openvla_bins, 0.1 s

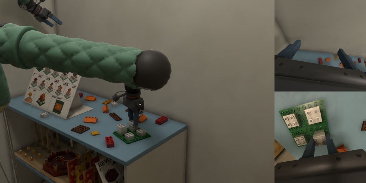R -17 142 1429, 1 94 33, -56 -27 79, 30. L -497 -411 1849, 65 46 60, 65 6 -76, 110. Base. Camera 643, -1 -95 -32

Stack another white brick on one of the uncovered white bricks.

128 130 129 128 128 128 0 128 128 128 128 128 128 255 128 128 128
